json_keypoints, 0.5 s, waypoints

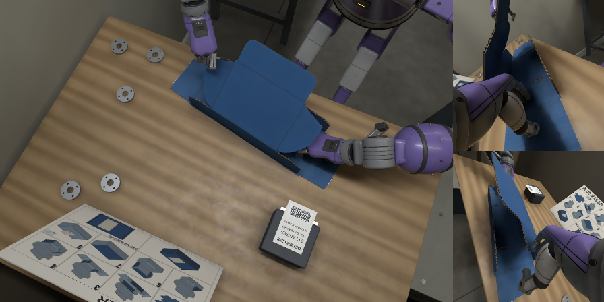R 413 -261 939, -9 -10 -99, 67 73 -13, 27, tips 16 18 107, 16 76 107, 6 44 75, -10 40 66. L 437 129 817, 0 -1 -100, -19 98 -1, 55, tips 15 -12 124, 21 -82 125, 4 -83 125, -12 -83 122. Base. Camera 818 95 1792, -23 -17 -96, -58 82 -1
{"right": {"points": [423.9, -249.2, 1057.6, 397.2, -278.3, 941.8, 428.7, -243.7, 935.5], "thumb": [15.7, 17.8, 106.6], "index": [16.2, 76.3, 107.4], "middle": [6.4, 43.7, 74.7], "ring": [-9.8, 40.2, 65.9]}, "left": {"points": [436.5, 130.3, 937.1, 429.4, 166.1, 816.8, 443.6, 92.3, 817.4], "thumb": [15.0, -12.4, 123.9], "index": [21.1, -82.5, 125.4], "middle": [4.1, -82.6, 125.0], "ring": [-12.4, -83.1, 122.1]}, "base": [0.0, 0.0, 0.000]}

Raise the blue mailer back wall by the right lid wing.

{"right": {"points": [459.0, -240.0, 1080.4, 436.4, -259.6, 961.9, 472.0, -230.0, 959.3], "thumb": [16.7, 17.6, 106.6], "index": [16.3, 76.7, 106.9], "middle": [6.3, 43.8, 74.2], "ring": [-9.6, 40.6, 65.3]}, "left": {"points": [434.8, 134.3, 922.6, 426.5, 171.5, 801.5, 442.0, 90.0, 803.9], "thumb": [15.1, -4.4, 125.1], "index": [21.8, -82.4, 125.5], "middle": [3.9, -82.6, 125.1], "ring": [-12.4, -82.6, 122.0]}, "base": [0.0, 0.2, 0.000]}
